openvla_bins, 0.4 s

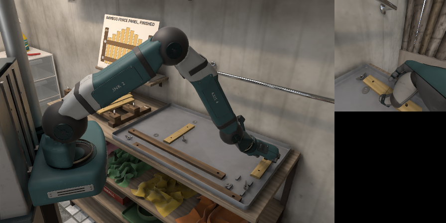R 370 172 995, 27 45 85, 90 20 -39, 26, tips 15 18 124, 15 75 126, 6 43 74. Base. Camera 650, 0 -89 -46

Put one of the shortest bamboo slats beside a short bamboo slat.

129 142 135 127 128 129 69 128 128 128 128 128 128 128 128 128 128 128 128
